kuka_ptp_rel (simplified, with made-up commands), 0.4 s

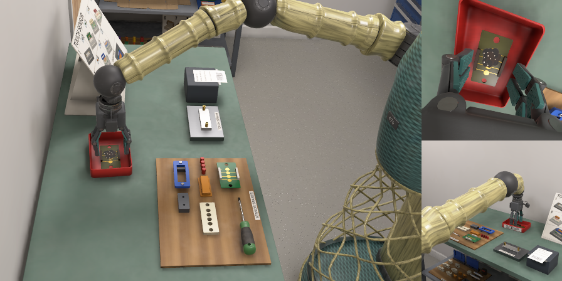R joints 104 9 43 47 -46 -70 -67, 1012 -114 47, 0 0 -100, -100 -2 0, 72. Torso joints 626. Base. Camera 1035 1084 1066, -20 -75 -63, -98 18 10

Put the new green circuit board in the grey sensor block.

PTP_REL {A1 7.97, A2 3.59, A3 -0.81, A4 18.81, A5 -1.93, A6 5.51, A7 11.21}
